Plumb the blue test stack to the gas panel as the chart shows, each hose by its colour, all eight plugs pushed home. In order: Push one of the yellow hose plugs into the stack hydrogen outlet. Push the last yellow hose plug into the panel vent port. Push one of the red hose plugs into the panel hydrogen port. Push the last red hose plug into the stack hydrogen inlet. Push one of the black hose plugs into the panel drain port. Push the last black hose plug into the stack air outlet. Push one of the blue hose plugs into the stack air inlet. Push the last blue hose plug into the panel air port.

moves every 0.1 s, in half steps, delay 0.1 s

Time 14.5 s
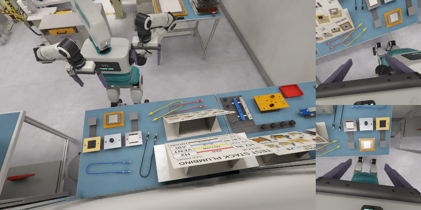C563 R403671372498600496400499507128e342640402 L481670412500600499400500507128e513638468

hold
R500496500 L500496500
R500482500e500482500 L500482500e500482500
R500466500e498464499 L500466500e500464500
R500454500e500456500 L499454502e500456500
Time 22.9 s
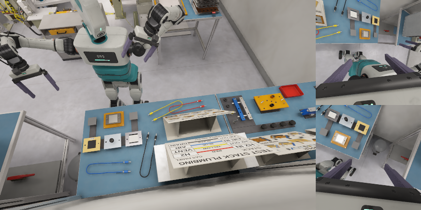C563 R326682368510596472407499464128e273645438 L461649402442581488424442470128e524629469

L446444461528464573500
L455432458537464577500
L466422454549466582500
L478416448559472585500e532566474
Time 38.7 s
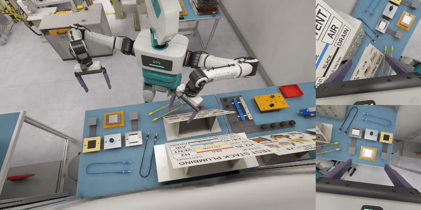C563 R405682373503595470401499487128e370645454 L527687332480596481432500574128e606637373

L469516521500504500460
L452528533501504498500
L437536542501506498460
L432538545500508500460e454478480
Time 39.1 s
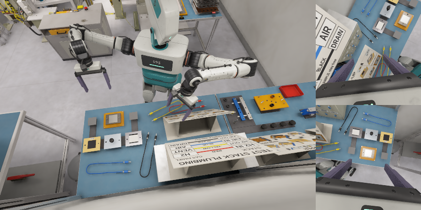C563 R405682373503595470401499487128e370645454 L520691336481596482434501575102e603636370

L431536547500508500460
L431536547502508501477
L432540545502508501500
L440550541502506501500e443488481
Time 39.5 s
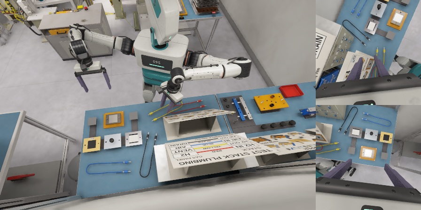C563 R405682373503595470401499487128e370645454 L505699346480597483438501579044e591631365

L450558539502506501500
L462568534500506500500
L472578531500506500500
L476582529502506501500e455514479
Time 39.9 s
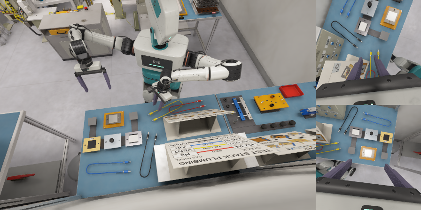C563 R405682373503595470401499487128e370645454 L494712354480597485442501581044e578630360

L477580531502506501500
L477580531500506500500
L477580531500504500500
L477580528500504500500
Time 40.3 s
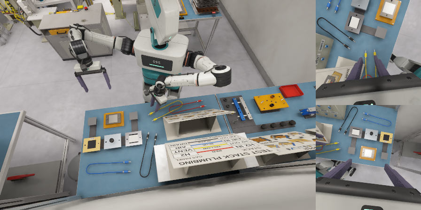C563 R405682373503595470401499487128e370645454 L488730361480597486445501584044e567634355

L477578525500506500500e439530483
L482564522
L487544515502502501500
L494522508502502501500
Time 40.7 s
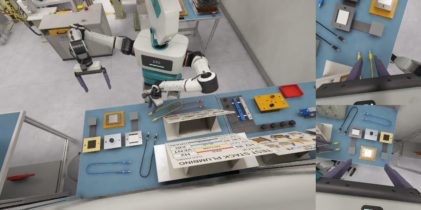C563 R405682373503595470401499487128e370645454 L483747367480597487448501586044e554640351

hold
L500500500
hold
L500502500500500500492
L498514499
